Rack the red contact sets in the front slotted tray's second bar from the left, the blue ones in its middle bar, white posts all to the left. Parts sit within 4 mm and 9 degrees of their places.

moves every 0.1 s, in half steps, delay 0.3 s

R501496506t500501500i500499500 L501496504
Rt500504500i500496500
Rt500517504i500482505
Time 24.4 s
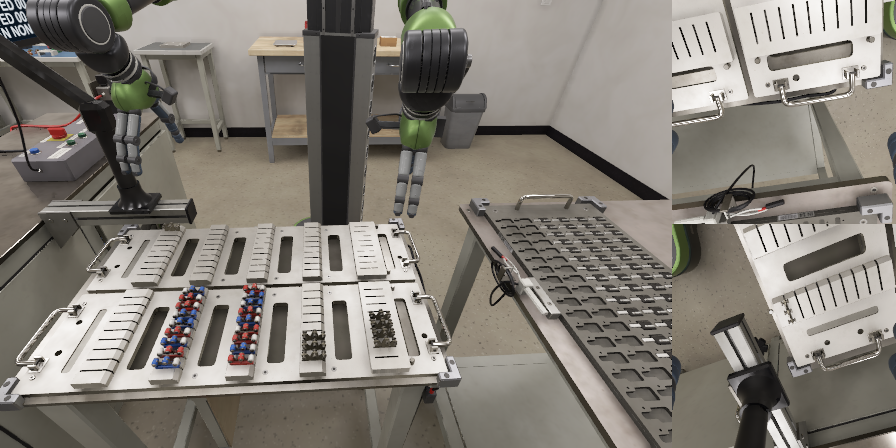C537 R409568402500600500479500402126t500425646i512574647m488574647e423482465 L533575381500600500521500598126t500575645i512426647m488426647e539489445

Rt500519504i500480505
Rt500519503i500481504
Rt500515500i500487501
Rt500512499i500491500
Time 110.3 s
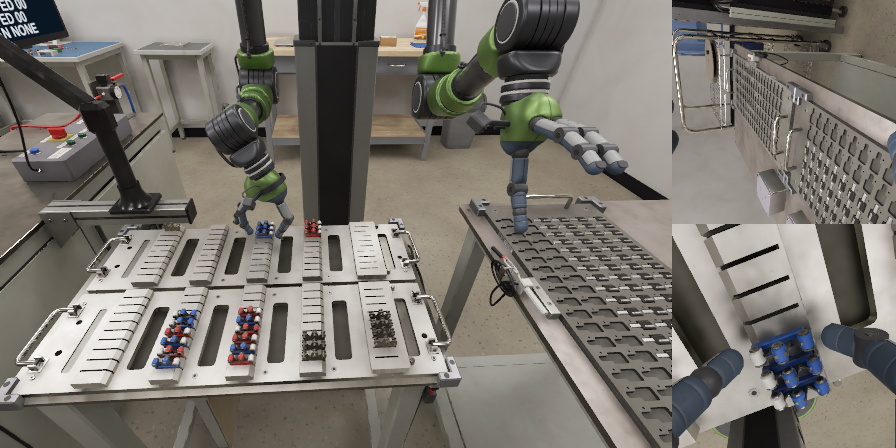C537 R459614398486599499403487519070t500466646i512531647m488574647e446558489 L566550335506547412497588547126t500575645i512426647m488426647e559553450

R504472448
R506484421
R506494395
R508496379500498502500
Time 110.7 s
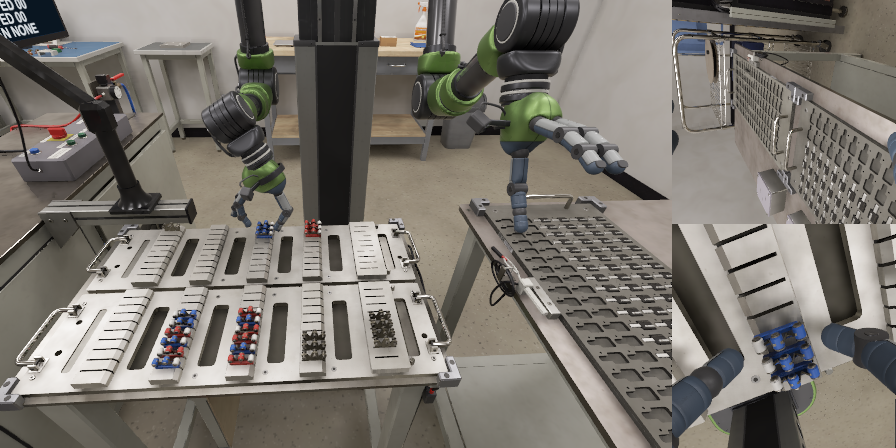C537 R459607396486599499403487519070t500466646i512531647m488574647e446558484 L566550335506547412497588547126t500575645i512426647m488426647e559553450

R508498370
R508496368
R508498370500498500500
R509496377
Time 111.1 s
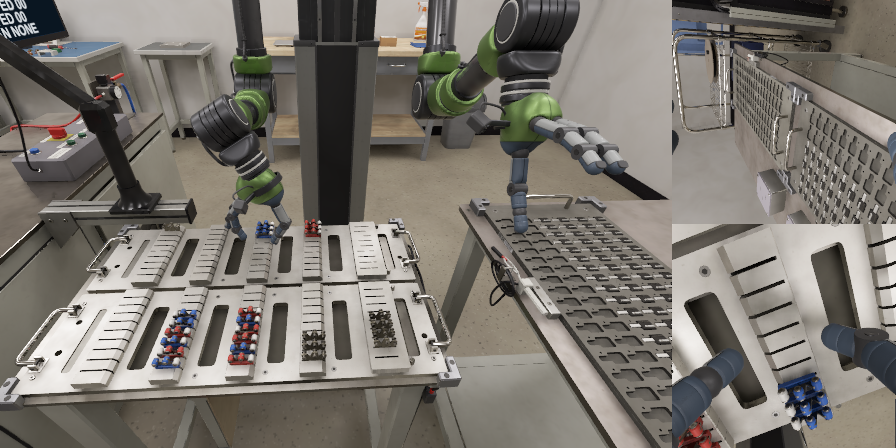C537 R460606378486599499403486518070t500466646i512531647m488574647e447558464 L566550335506547412497588547126t500575645i512426647m488426647e559553450

R507498391
R507502409
R505512435
R503522460
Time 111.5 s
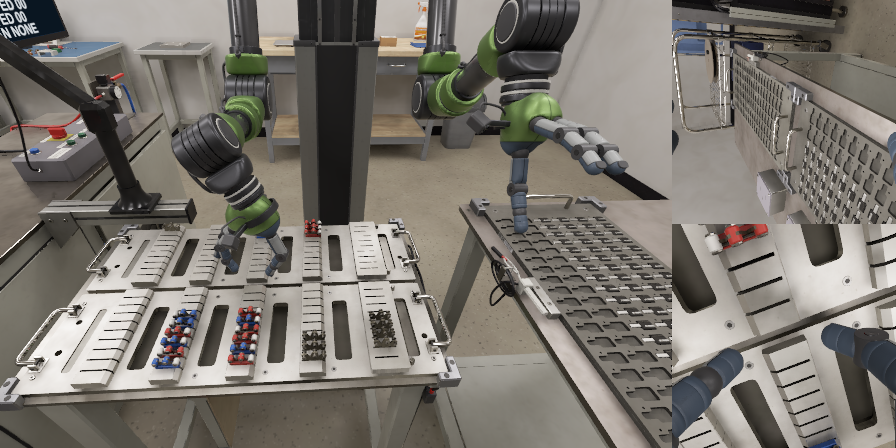C537 R461606355486599500403486517070t500466646i512531647m488574647e448553442 L566550335506547412497588547126t500575645i512426647m488426647e559553450

R501534480
R499540494
R500536500
R500524502
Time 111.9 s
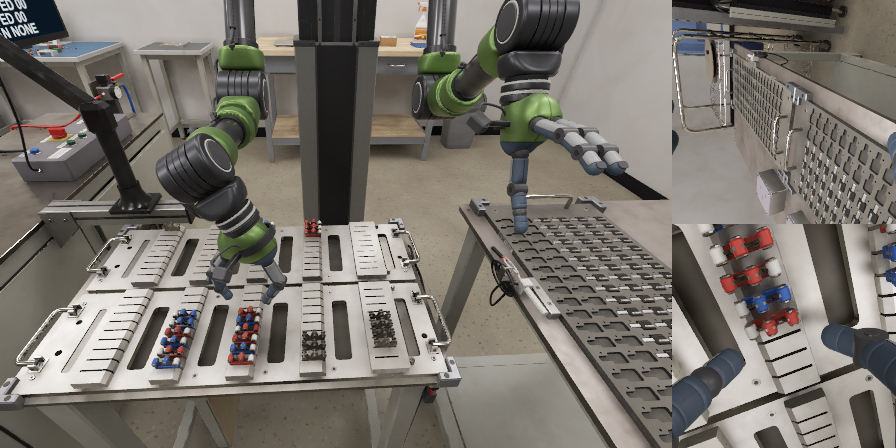C537 R462609344486599500403486517070t500466646i512531647m488574647e448549433 L566550335506547412497588547126t500575645i512426647m488426647e559553450

R500512502
hold
R500500502
hold
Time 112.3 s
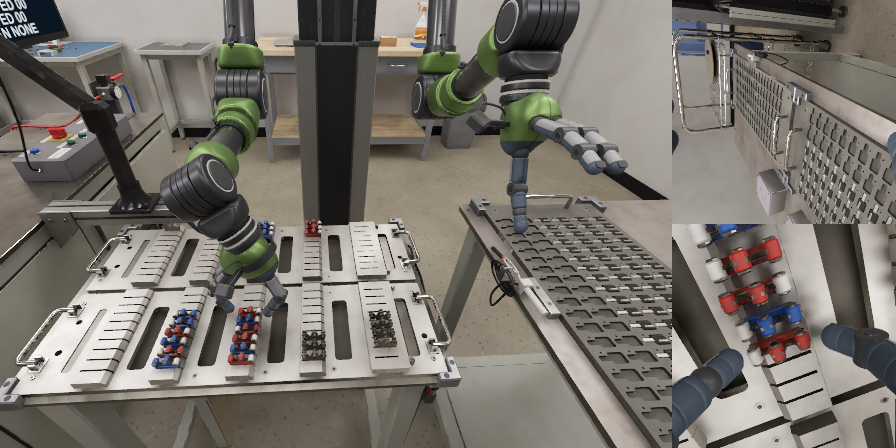C537 R462615343486599499403486517070t500466646i512531647m488574647e448549433 L566550335506547412497588547126t500575645i512426647m488426647e559553450

hold
Rt500507500i500497501
hold
Ri500497501
Ri500497501
Ri500497501
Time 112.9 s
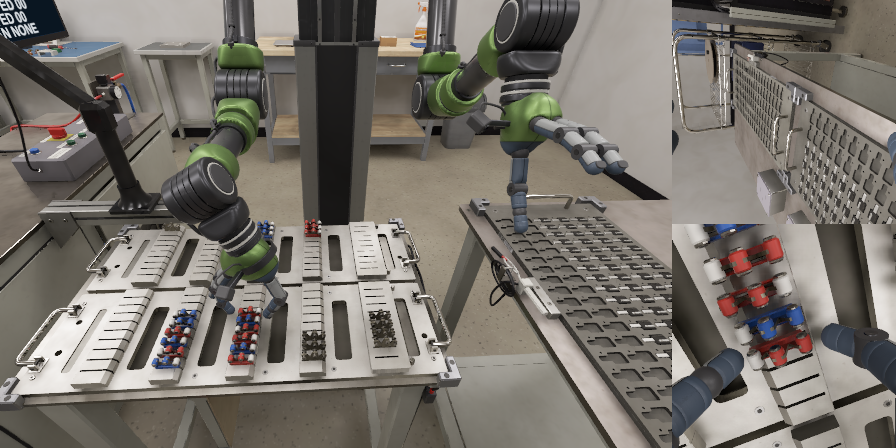C537 R462615343486599499403486517068t500467646i512531647m488574647e448549433 L566550335506547412497588547126t500575645i512426647m488426647e559553450

Ri500496501
Ri500495500
Ri500495500
Rt500501499i500494500
Rt500502499
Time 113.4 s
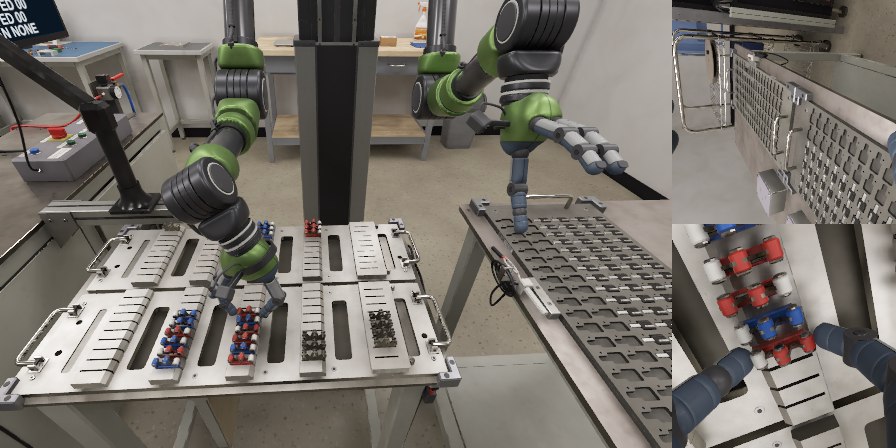C537 R462615343486599499403486517060t500472646i512525649m488574647e448549433 L566550335506547412497588547126t500575645i512426647m488426647e559553450

Rt500503498
Rt500504499i500496499
Rt500504499
hold
R500492502
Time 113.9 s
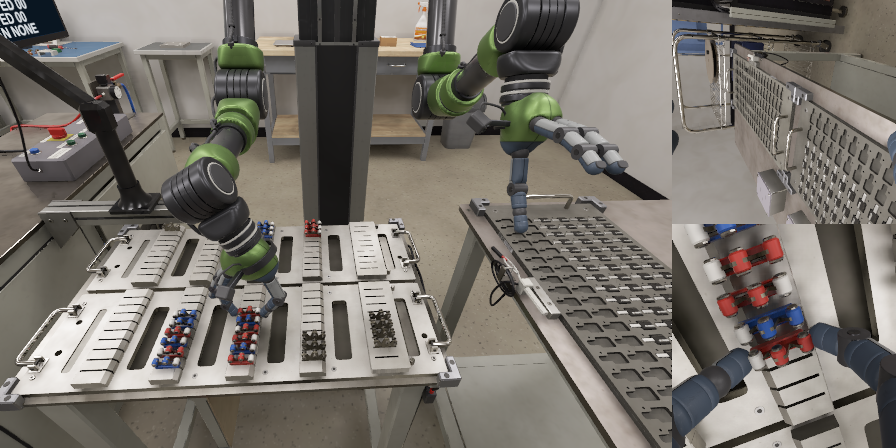C537 R462615343486599499403486517060t500472645i512524650m488574647e448549433 L566550335506547412497588547126t500575645i512426647m488426647e559553450

R500482502
R500464502
R501448504
R505444512
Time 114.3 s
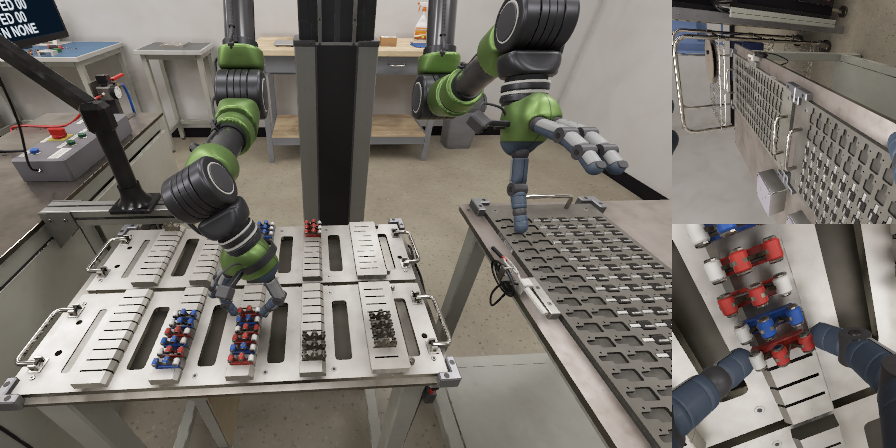C537 R462614343486599499403486517059t500473645i512524650m488574647e448549433 L566550335506547412497588547126t500575645i512426647m488426647e559553450

R511450525
R521466548
R532480571
R544490593
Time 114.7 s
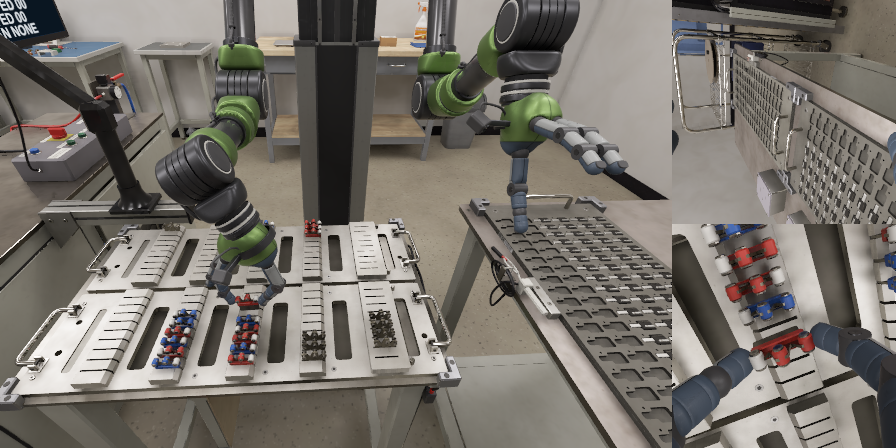C537 R462605344486599499403486517059t500473645i512524650m488574647e449550435 L566550335506547412497588547126t500575645i512426647m488426647e559553450

R551496607
R555498616500500498500
R554500618
R552500617
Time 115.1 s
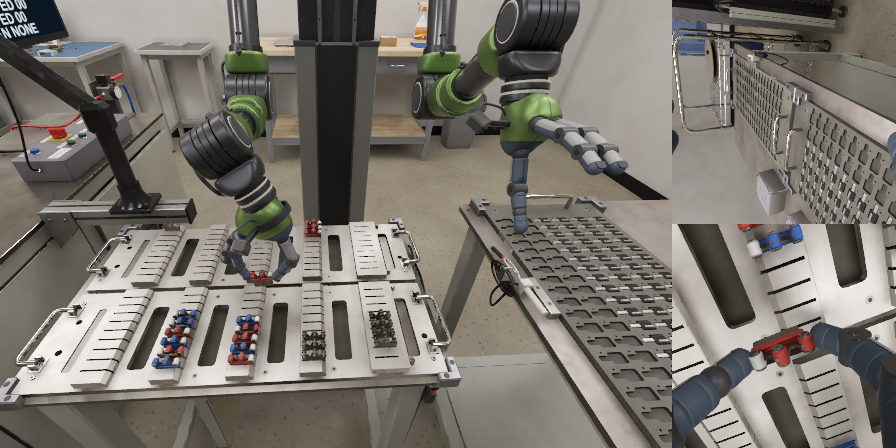C537 R469603358486599499402486517059t500473645i512524650m488574647e450555448 L566550335506547412497588547126t500575645i512426647m488426647e559553450

R551500613502502499500
R547500604
R542502592
R535508576
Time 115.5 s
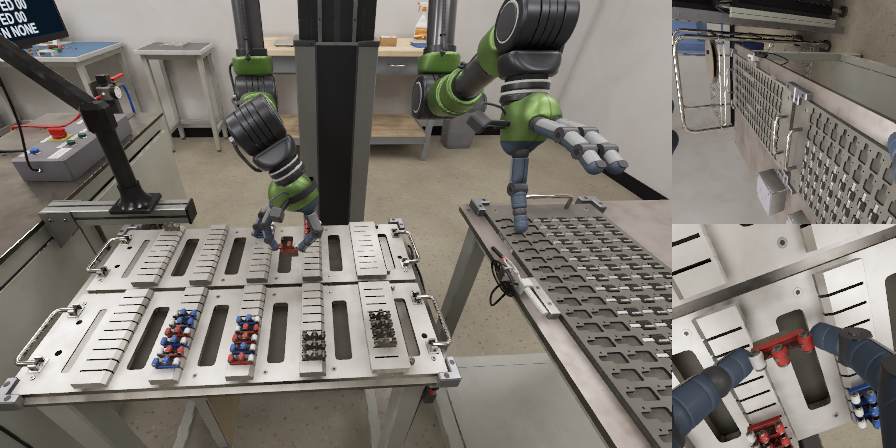C537 R479603378486599499402487517059t500473645i512524650m488574647e449558465 L566550335506547412497588547126t500575645i512426647m488426647e559553450

R528514562
R519520543
R512524529
R505522515
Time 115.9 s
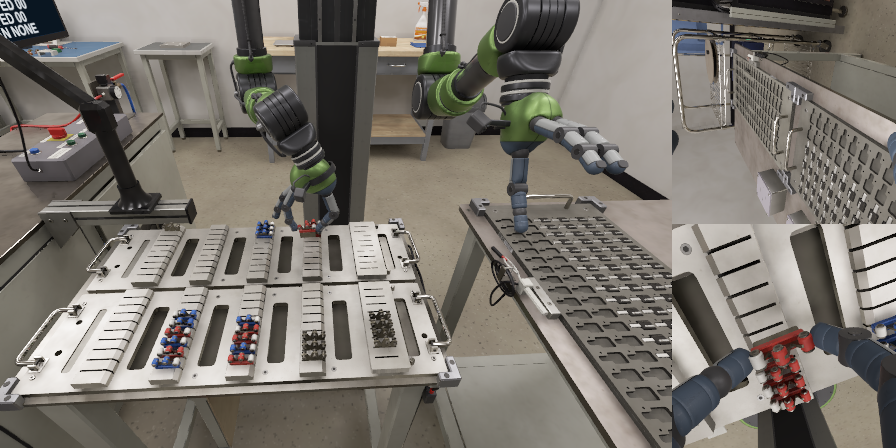C537 R486604392486599499403487518059t500473645i512524650m488574647e446559476 L566550335506547412497588547126t500575645i512426647m488426647e559553450

R503516507
hold
hold
R500500502
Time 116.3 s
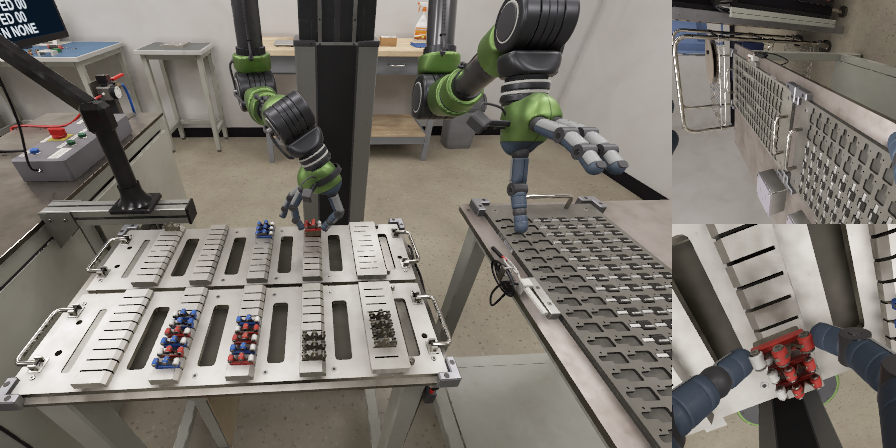C537 R487608396487599500403487518059t500473645i512524650m488574647e445559479 L566550335506547412497588547126t500575645i512426647m488426647e559553450

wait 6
R500508500498500500500
R498516500
R498516501
R498510501
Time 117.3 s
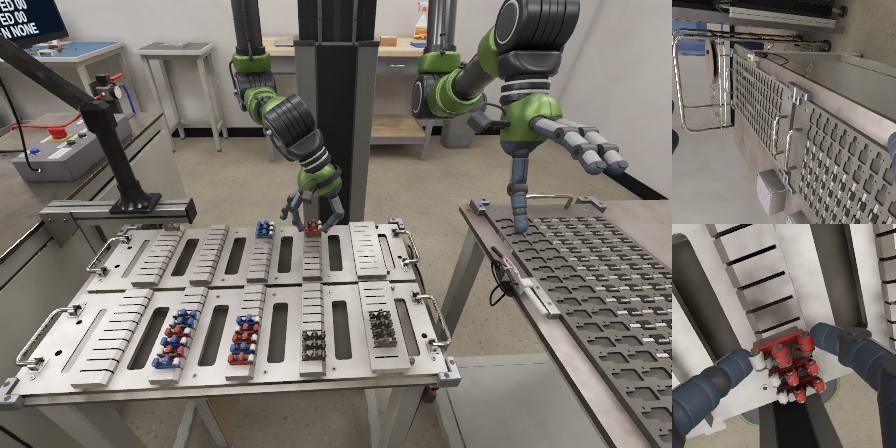C537 R487609396487599500402487518059t500473645i512524650m488574647e445559479 L566550335506547412497588547126t500575645i512426647m488426647e559553450

hold
hold
hold
hold
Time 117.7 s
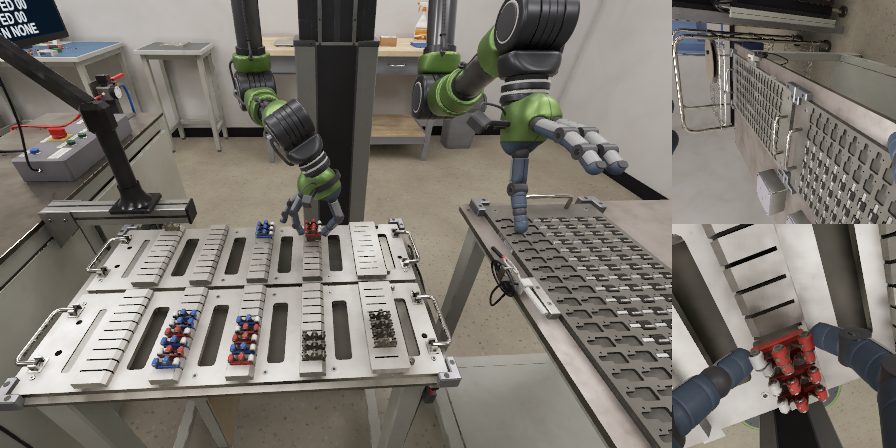C537 R487611395487599499402487518059t500473645i512524650m488574647e445559479 L566550335506547412497588547126t500575645i512426647m488426647e559553450

hold
R500498502
R500496502498502500500
hold
R500498502
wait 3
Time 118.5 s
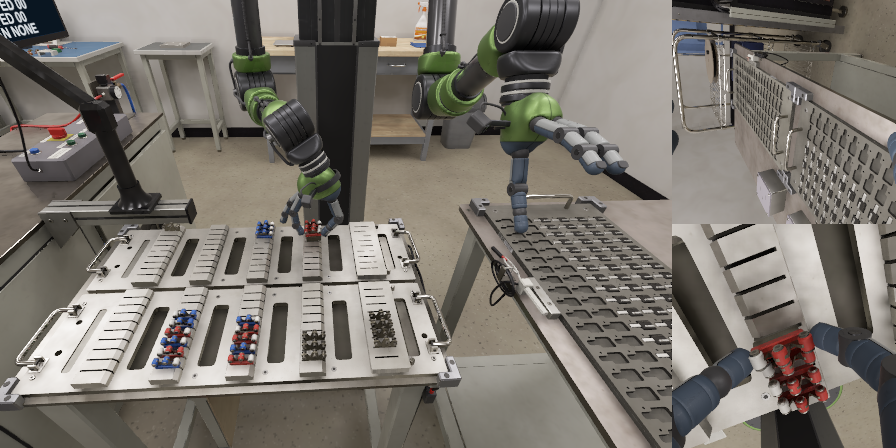C537 R487611395487599499403488519059t500473645i512524650m488574647e445559480 L566550335506547412497588547126t500575645i512426647m488426647e559553450

hold
hold
R500504502
R500508502
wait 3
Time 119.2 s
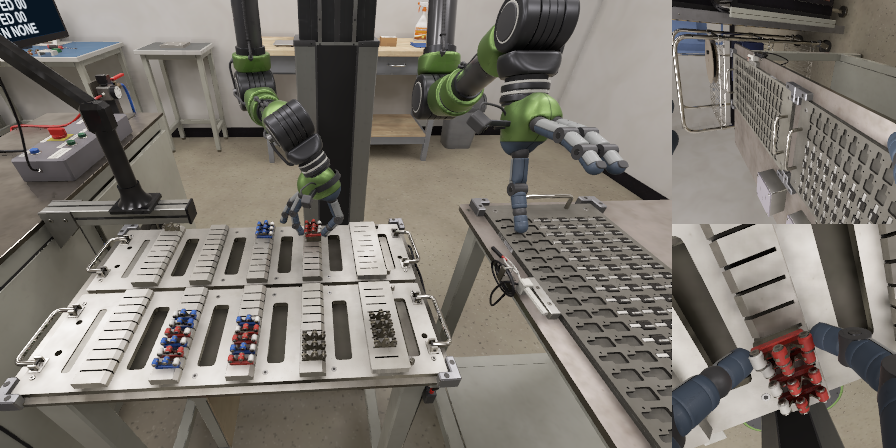C537 R487612395487599499403488519059t500473645i512524650m488574647e445559480 L566550335506547412497588547126t500575645i512426647m488426647e559553450

R500504502500500502500
R500510502499500504500
R502514500500500508500
R502514500500500508500
R502510500
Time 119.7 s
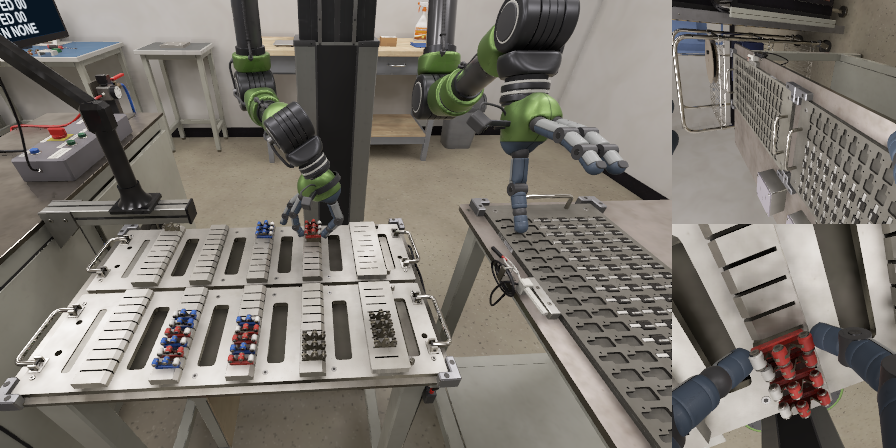C537 R487613395486599498403487519059t500473645i512524650m488574647e445559480 L566550335506547412497588547126t500575645i512426647m488426647e559553450

R500506502
R500504502
hold
hold
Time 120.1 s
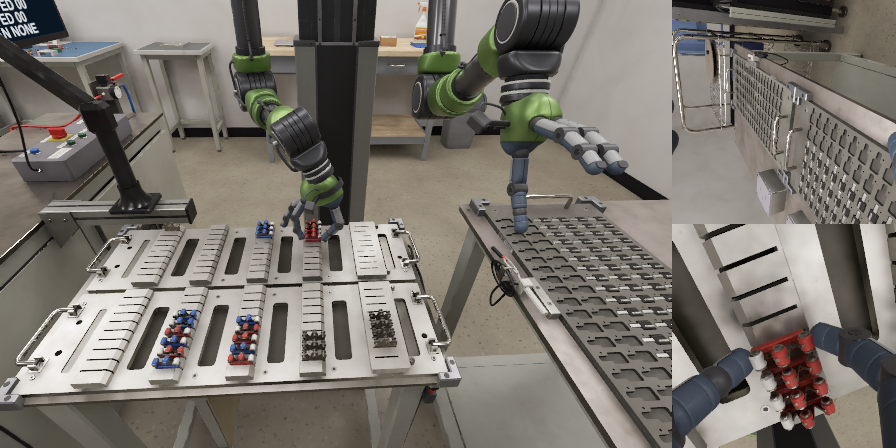C537 R487615395482598499403483519059t500473645i512524650m488574647e445559479 L566550335506547412497588547126t500575645i512426647m488426647e559553450

hold
Rt500496500i500506500
Rt500493500
Rt500492500i500506500
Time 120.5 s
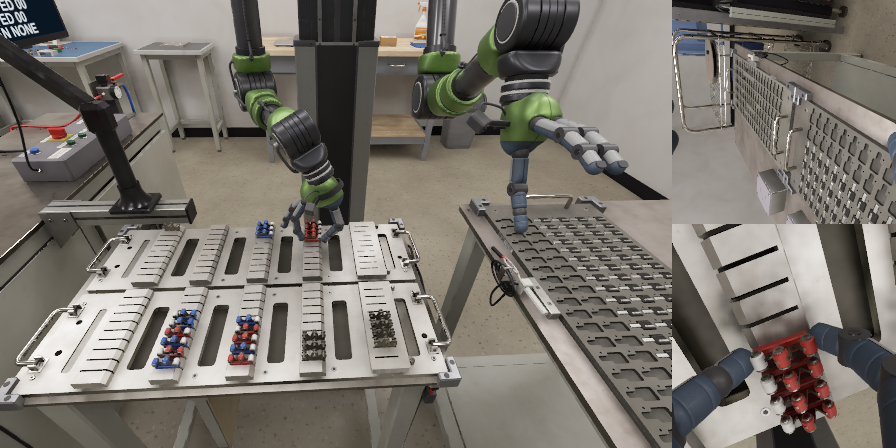C537 R487615395482598499403483519058t500474645i512524650m488574647e445559479 L566550335506547412497588547126t500575645i512426647m488426647e559553450

Rt500497500
Ri500502499
Rt500500501i500503499
Ri500503499
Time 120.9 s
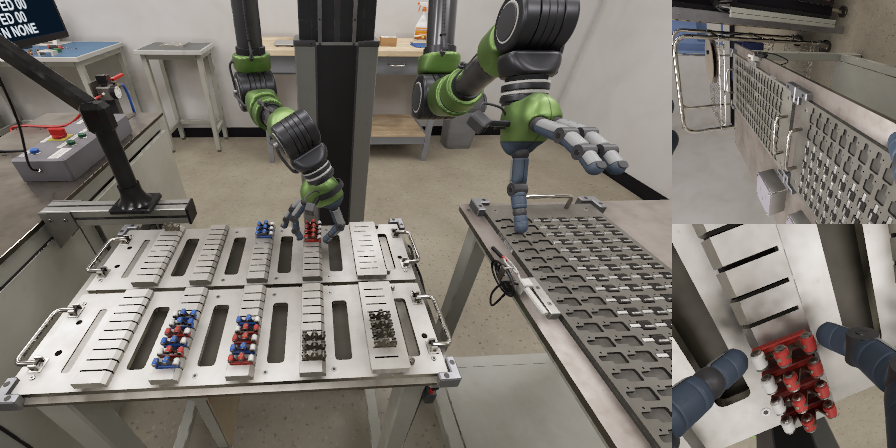C537 R487615395483598499403483519068t500467645i512530650m488574647e445559479 L566550335506547412497588547126t500575645i512426647m488426647e559553450

Ri500502499
Ri500500499
Ri500499499
Ri500499499
Ri500499499
hold
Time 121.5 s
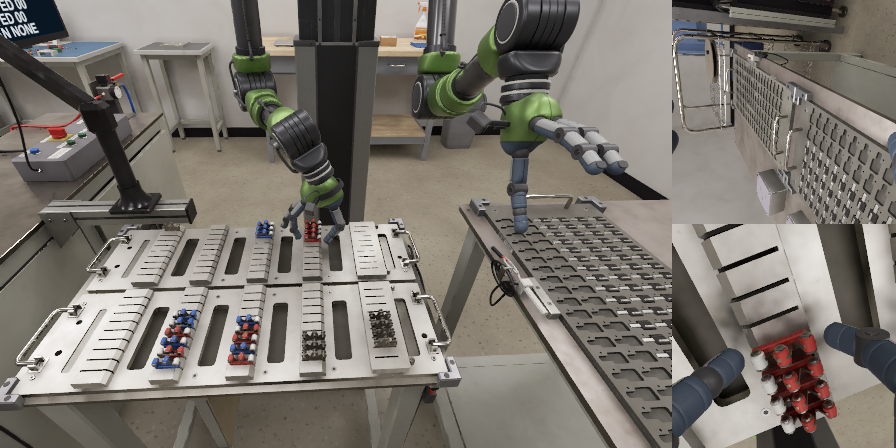C537 R487615395483598499403483519069t500466646i512531647m488574647e445559479 L566550335506547412497588547126t500575645i512426647m488426647e559553450

R500498502
R500492502
R500482502
R500466502
R500452502500498502500
R495448497497488505500
R488454491495474513500
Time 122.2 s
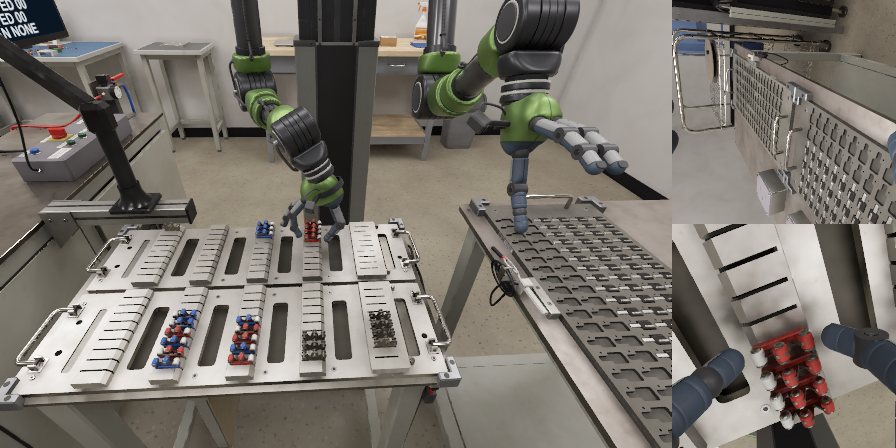C537 R487613395483598499403483519069t500466646i512531647m488574647e445559479 L566550335506547412497588547126t500575645i512426647m488426647e559553450

R474470478490450524500
R463484467487426536500
R451494456486404544500
R443498447489392547500
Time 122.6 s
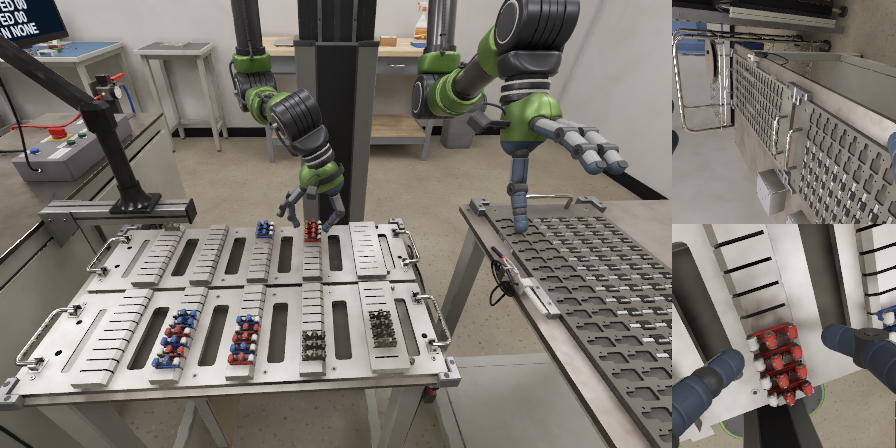C537 R485605394477597493403477506069t500466646i512531647m488574647e446559477 L566550335506547412497588547126t500575645i512426647m488426647e559553450

R436500442494388544500
R432500439497390540500
R433498437500396533500
R433498437501402529500
